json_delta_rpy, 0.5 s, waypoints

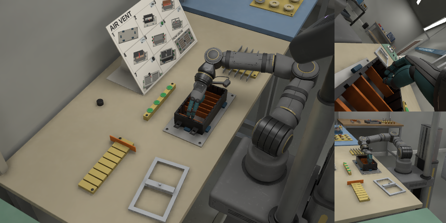R 351 -26 919, 7 43 -90, -9 90 43, 7, tips 13 30 104, 20 49 105, 6 49 105. Base. Camera -81 847 1922, 37 -60 -71, -86 -51 -2

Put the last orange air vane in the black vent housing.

{"arm": {"position": {"x": 0.1, "y": 0.5, "z": 19.3}, "rotation": {"roll": 0.0, "pitch": 0.1, "yaw": 0.0}, "grip": 0.09, "thumb": {"thumb_x": 0.0, "thumb_y": -0.2, "thumb_z": 1.0}, "index": {"index_x": 0.0, "index_y": -0.8, "index_z": 0.0}, "middle": {"middle_x": -1.0, "middle_y": 0.3, "middle_z": -0.2}}, "base": {"forward": 0.6, "left": -0.5, "turn_left": 0.0}}
